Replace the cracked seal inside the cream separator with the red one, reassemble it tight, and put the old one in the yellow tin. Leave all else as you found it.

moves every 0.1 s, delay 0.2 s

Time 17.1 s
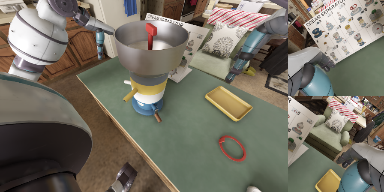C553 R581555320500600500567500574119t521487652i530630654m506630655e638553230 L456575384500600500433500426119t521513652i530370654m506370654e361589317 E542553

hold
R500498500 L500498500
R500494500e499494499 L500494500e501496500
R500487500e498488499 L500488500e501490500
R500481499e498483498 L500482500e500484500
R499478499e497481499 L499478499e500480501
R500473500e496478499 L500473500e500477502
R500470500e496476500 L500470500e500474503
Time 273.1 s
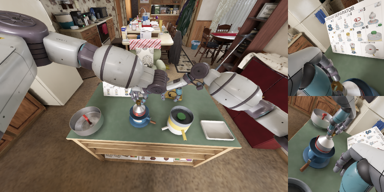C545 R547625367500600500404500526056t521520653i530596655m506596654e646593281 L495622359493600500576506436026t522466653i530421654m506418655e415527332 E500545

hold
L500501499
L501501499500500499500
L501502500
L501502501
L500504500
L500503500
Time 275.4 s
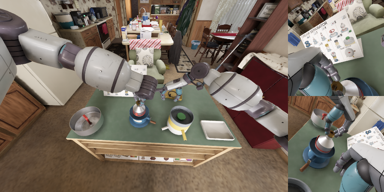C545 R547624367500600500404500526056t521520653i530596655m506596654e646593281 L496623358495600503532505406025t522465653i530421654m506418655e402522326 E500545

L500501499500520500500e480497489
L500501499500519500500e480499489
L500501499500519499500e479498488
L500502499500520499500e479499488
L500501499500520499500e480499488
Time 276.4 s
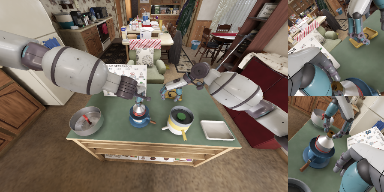C545 R547624367500600501404500526056t521520653i530596655m506596654e646593281 L496623358498600506469505405025t522465653i530421654m506418655e385519317 E500545

L500500500500520499500e485502489
L500502499500519499500e484510491
L499501500500519500500e484510491
L499501501499520500500e486508492
L499501501499520500500e489504493
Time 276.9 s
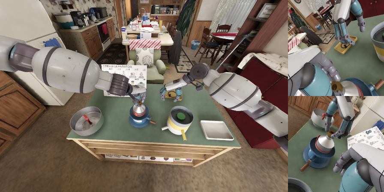C545 R547625367500600500404500526056t521520653i530596655m506596654e646593281 L496624357500600506436505423025t522465653i530422654m506418655e377519311 E500545

L499502500500520499500e494501495
L499501500500519499500e498496497
L499501500499519499500e501494499
L499502500499519500500e503496501
L499501501500519500500e501503501
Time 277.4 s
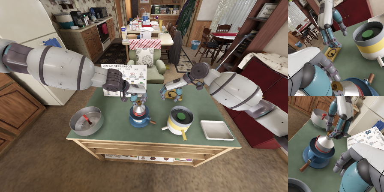C545 R547625367500600500404500526056t521520653i530596655m506596654e646593281 L495624357502600506414505449025t522465653i530422654m506418654e374519309 E500545

L499501501500519500500e497512501
L499502500499520500500e493524501
L500501501499520500500e493530502
L500501501499520499500e496530502
L500502500499520499500
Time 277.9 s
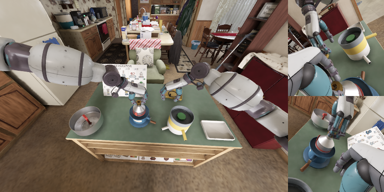C545 R547624366500600500403500526056t521520653i530596655m506596654e646592281 L494623357503600505402504480025t523465653i530422654m506418655e372524309 E500545

L500501500499520500500t499478493m501510496
L500502499499520500500
L500502499499520500500
L500502500499520500500e508516509
L500502500499520500500e511512511
